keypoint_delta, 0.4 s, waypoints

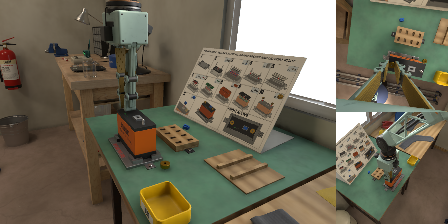R -115 195 627, 0 100 0, 55 0 -83, 23. Camera 325, 1 34 94, 100 -2 0

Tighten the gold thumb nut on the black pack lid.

R500499500494500509505500491
